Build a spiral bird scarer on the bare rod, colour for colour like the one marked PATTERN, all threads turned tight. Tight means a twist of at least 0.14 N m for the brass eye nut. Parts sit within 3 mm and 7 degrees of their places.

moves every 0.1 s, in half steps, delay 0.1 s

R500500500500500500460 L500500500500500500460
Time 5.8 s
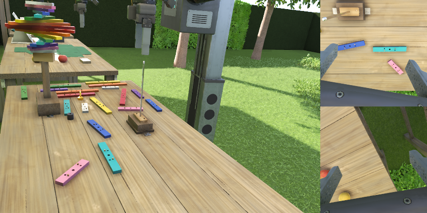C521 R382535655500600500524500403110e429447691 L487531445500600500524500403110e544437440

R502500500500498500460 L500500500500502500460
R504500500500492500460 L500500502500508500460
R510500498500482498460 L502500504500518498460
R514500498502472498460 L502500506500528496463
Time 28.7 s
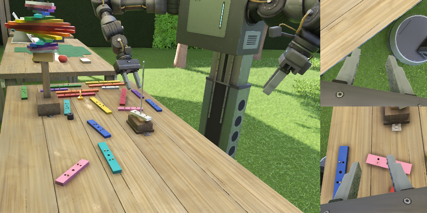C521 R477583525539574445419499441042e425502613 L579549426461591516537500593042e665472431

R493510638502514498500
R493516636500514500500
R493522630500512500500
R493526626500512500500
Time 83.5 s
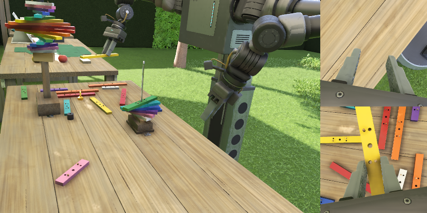C521 R438556556467587463425500567023e439479639 L542576436466591525559500580042e623494407

R575452388500480500500e495440362
R583454392500478500500
R589458396500478500500
R591460396498478500500
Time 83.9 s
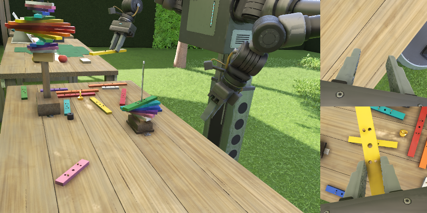C521 R456545531473587458416500554023e438464604 L542576436466591525559500580042e623494407

R585464394498478500500e533460384
R581468388500476498500e539468388
R571474382500476500500
R563478378498478500500
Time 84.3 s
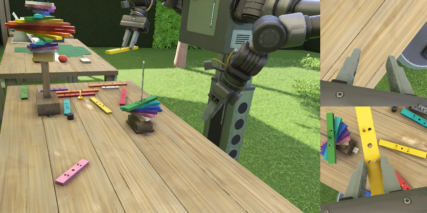C521 R472539509480587455408500540023e446458581 L542576436466591525559501580042e623494407

R555486380498478500500
R547492390498480498500
R538498410498484500500
R530500430498488500500e530506448
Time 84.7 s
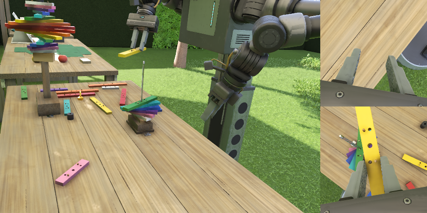C521 R481537487487587452404500527023e453460564 L542576436466591525559500580042e623494407

R518502452498492500500
R510500470
R504500488500498500500
hold
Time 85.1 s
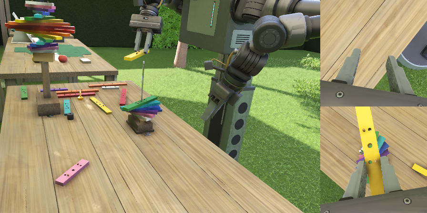C521 R484538479489587451403500523023e456460559 L542576436466591525559500580042e623494407

hold
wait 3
R498500502
hold
hold
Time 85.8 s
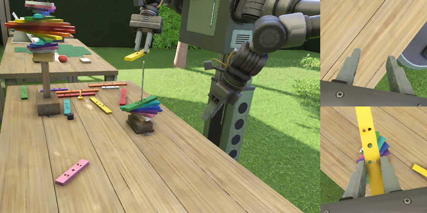C521 R484538479489587451403500523023e456460559 L542576436466591525559500580042e623494407

hold
R518504498
R534510494500498500500
R532514494
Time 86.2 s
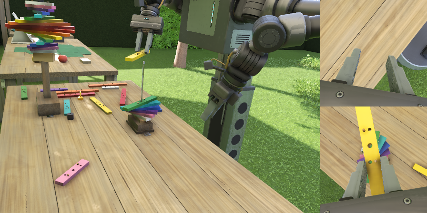C521 R487538479489587451403500522023e457461557 L542576436466591525559500580042e623494407

R518516496
R506518500
R500524502
R498538502
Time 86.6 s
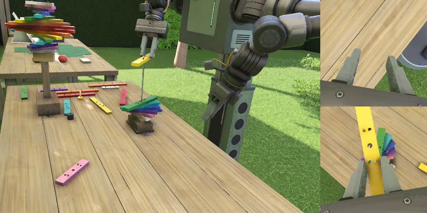C521 R490542478489587451402500522023e458463555 L542576436466591525559500580042e623494407

R500556500
R500570498
R500580500
R500584502
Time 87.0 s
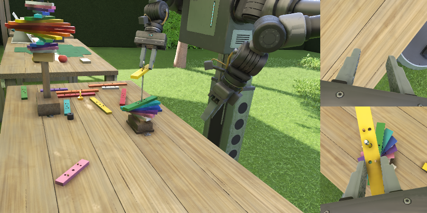C521 R489556478489587452402500522023e456474552 L542576436466591525559500580042e623494407

R500582502
R500582502
R500580500e500558492
R500564500
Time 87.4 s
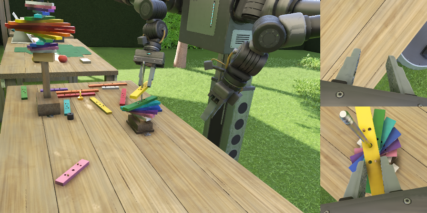C521 R489573478489587452402500522023e456487551 L542576436466591525559500580042e623494407

R500542500
R502524502
R500512502500500500519
hold
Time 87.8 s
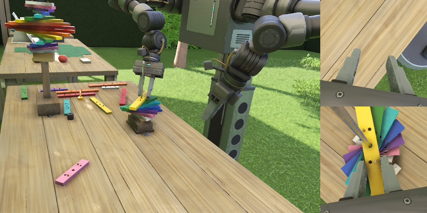C521 R490579478489587451402500522023e456491550 L542576436466591525559500580042e623494407

R500500500
hold
hold
hold
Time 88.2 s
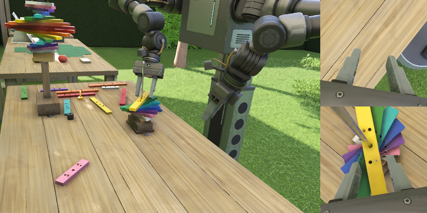C521 R490579478489587451402500522042e456491550 L542576436466591525559500580042e623494407

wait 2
R500490500
R498478504
R488468522498506500500
R470468546496512502500
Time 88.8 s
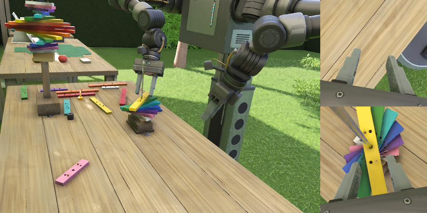C521 R489575480489587451403500523042e455489551 L542576436466591525559500580042e623494407

R442476572494520502500
R420488590494526502500
R405496597494530502500e448490588
R397502599494530502500e449490596
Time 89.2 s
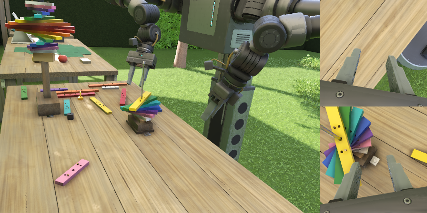C521 R474572496479584450408500539042e446486566 L542576436466591525559500580042e623494407

R397508597494530502500e453498606
R395512599496530504500e457512610
R395514597496530504500e463518614
R395520597494532504500e473522618
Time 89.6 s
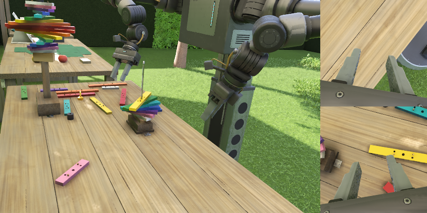C521 R454574516467582453418500557042e437487588 L542576436466591525559500580042e623494407

R395522595494532506500e481526616
R397526595496532506500e487530616
R397530595496530506500e495530616 Le500500500
R400534593494530506500e503532612
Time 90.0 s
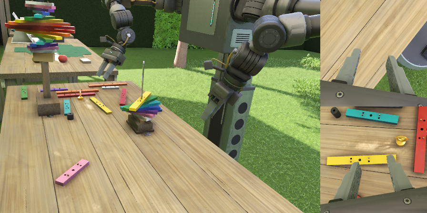C521 R433579535454579458432500574042e434492612 L542576436466591525560501580042e622493407

R402544593494530506500e511538602
R408542586496528506500e516538586
R424548576498526506500e512538566
R442544556498520504500e512532540
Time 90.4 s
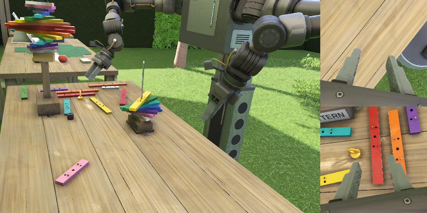C521 R415588553444576466448500586042e436500630 L542576436466591525559500580042e623494407

R462534538498514504500
R476522522498508502500
R490510510
R496502504500502500500
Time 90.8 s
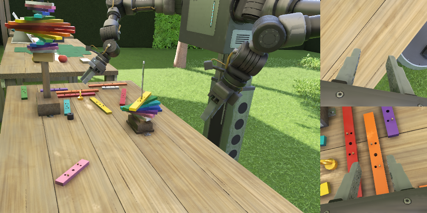C521 R409593558441575469454500589042e437503633 L542576436466591525559500580042e623494407

hold
hold
hold
hold
R500518500
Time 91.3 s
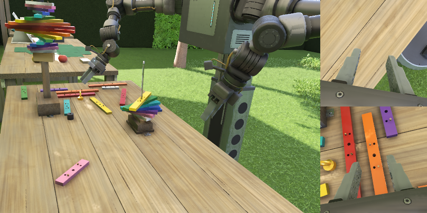C521 R409593558441575470455500589042e437503633 L542576436466591525559500580042e623494407

R498536498
R500546500
R500540500
R500532500
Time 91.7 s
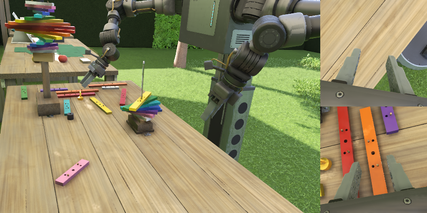C521 R408600558441575470455500589042e438509632 L542576436466591525559500580042e623494407

R500522500
R502514500
R500508500
hold
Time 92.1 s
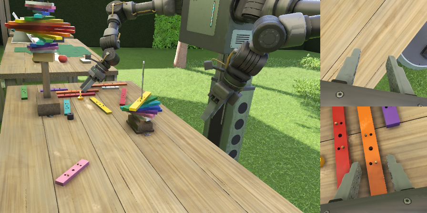C521 R409604558441575470455500589042e438511631 L542576436466591525559500580042e623494407

hold
hold
R502500500500500500460
R500500500500500500460
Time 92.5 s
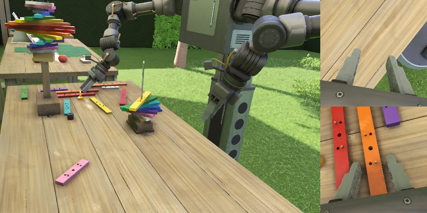C521 R408604558441575470455500589039e438511631 L542576436466591525559500580042e623494407

R500500500500500500462
hold
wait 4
R500492500
R500480500
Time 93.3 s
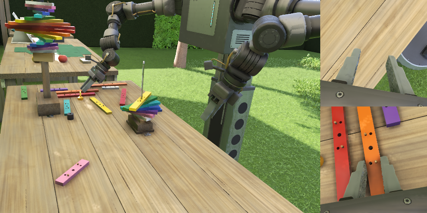C521 R408604558441575470455500589023e438511631 L542576436466591525559500580042e623494407

R500462500500496502500e496472512
R504446496500492502500e496462514
R512426486500484500500e496448518
R522410474500476498500e498438518
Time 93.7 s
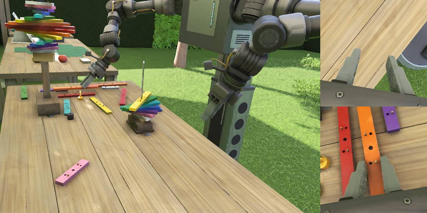C521 R409596558441574468451500587023e438504634 L542576436466591525559500580042e623494407

R536396458500470500500e496430508
R550392442500466500500e498430492
R562396428500462500500e492430476
R568402420500462500500e492430460
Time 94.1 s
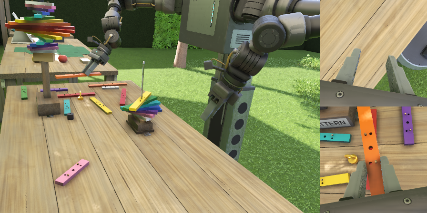C521 R415578550448574457437500577023e437494635 L542576436466591525559500580042e623494407

R574410414500462500500
R578416412500462500500
R582424410500462500500
R584430406500462500500e502438422
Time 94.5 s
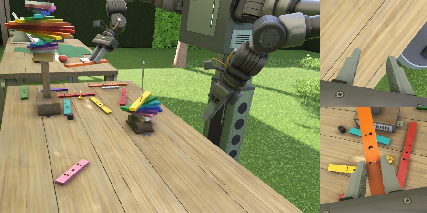C521 R432558531463574444417500555023e436478622 L542576436466591525559500580042e623494407

R587436404500462500500e506442416
R589440402500462498500
R593446400500462498500
R593454402500464500500
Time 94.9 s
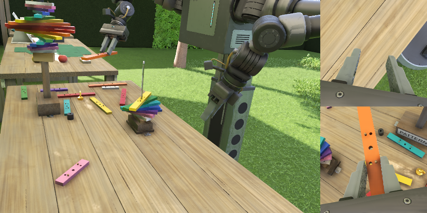C521 R450545512479575437405500531023e437467604 L542576436466591525559500580042e623494407

R595462403498464500500e520474408
R593468402498464500500
R586478408500466500500
R578486418500470500500
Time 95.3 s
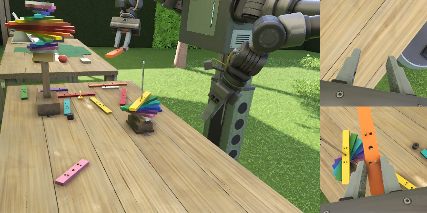C521 R468538492495574433400500507023e442463586 L542576436466591525559500580042e623494407

R562494434498476500500
R548498448498480500500
R532502466500486498500
R520502480500492498500
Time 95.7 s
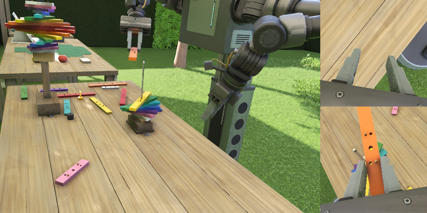C521 R480537479506574434400500490023e445465575 L542576436466591525559500580042e623494407

R510500492
hold
hold
hold
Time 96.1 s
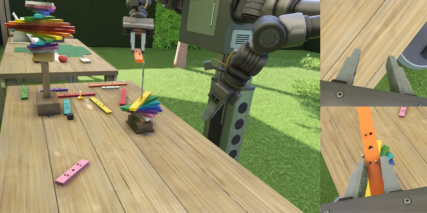C521 R482537477508574434401500488023e445466574 L542576436466591525559500580042e623494407

R516504504e506494492
R532510504e510494482
R532514504
R518516502
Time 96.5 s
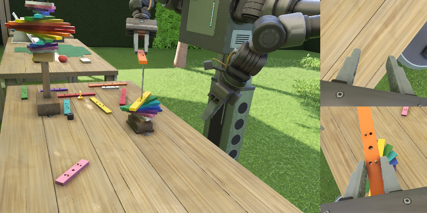C521 R486539478508574434401500488023e447465572 L542576436466591525559500580042e623494407

R506520502
R500524502
R500540502
R500558502
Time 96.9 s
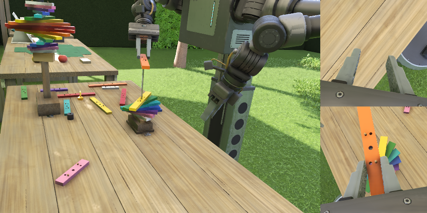C521 R487544478508574434401501488023e446469570 L542576436466591525559500580042e623494407

R500582500
R500600500
R500612500e494594490
R498608502e498588492 Le500500500
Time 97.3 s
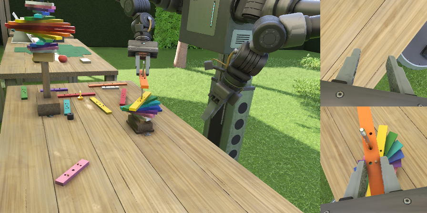C521 R487563478508575434401500488023e444485568 L542576436466591525559500580042e623494407

R500584502
R500550502
R500524502
R500512500500500500519
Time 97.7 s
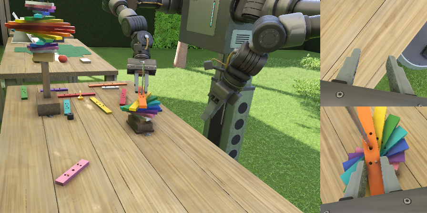C521 R487576478508574434401500488023e444496568 L542576436466591525559500580042e623494407

hold
hold
hold
hold
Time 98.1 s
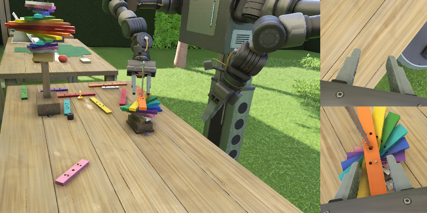C521 R487576478508574434401500488042e445496568 L542576436466591525559500580042e623494407

hold
R500490502
R498482502500502500500
R492472512500506500500
R480470526500512502500
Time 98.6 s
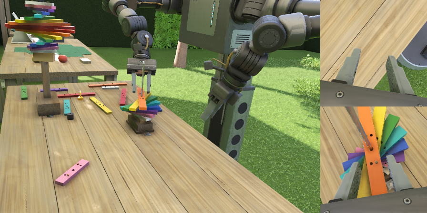C521 R487573479507574434401500490042e444494568 L542576436466591525559500580042e623494407

R454476548500522502500
R428486562500530500500e474480558
R406498577500538498500e470484574
R394506583500544500500
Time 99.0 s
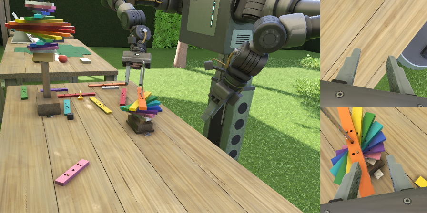C521 R474570490494574433400500509042e439489579 L542576436466591525559500580042e623494407

R386512587500548500500
R382516587500548500500
R384520587500546500500e484504580
R382526587500548502500
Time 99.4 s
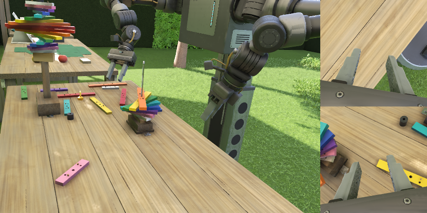C521 R451573508473574439409501541042e435490596 L542576436466591525559500580042e623494407

R384530585500548502500
R388534583500548500500
R388540585502548500500e496520552
R392544583502546500500e500520542
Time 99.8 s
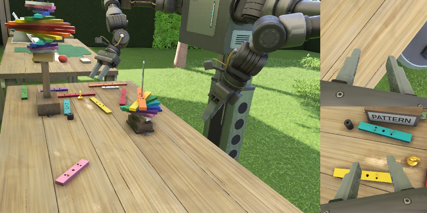C521 R428579525454574451427500568042e434494609 L542576436466591525559500580042e623494407

R402546575500542500500e504522532
R418548564500538500500
R438544552500530502500
R454538538500524502500
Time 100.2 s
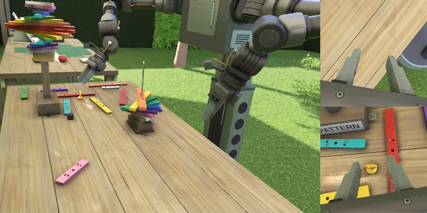C521 R411589538443574465448500585042e434499615 L542576436466591525559500580042e623494407

R470528526500516500500
R482518514500510500500
R492508506
hold
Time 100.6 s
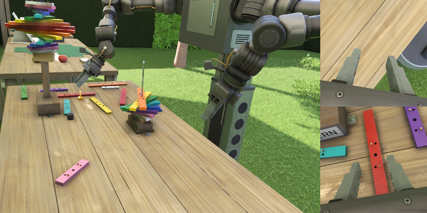C521 R406593542440574469455500589042e435502615 L542576436466591525559500580042e623494407

hold
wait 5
R500518500
R498536500
R500546500
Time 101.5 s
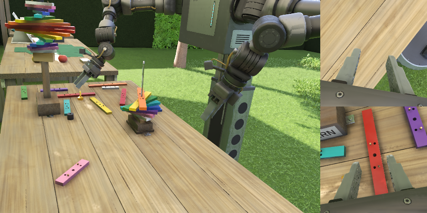C521 R406596542440574470455500589042e435504615 L542576436466591525559500580042e623494407

R500542500
R500534500
R500524500
R500514500
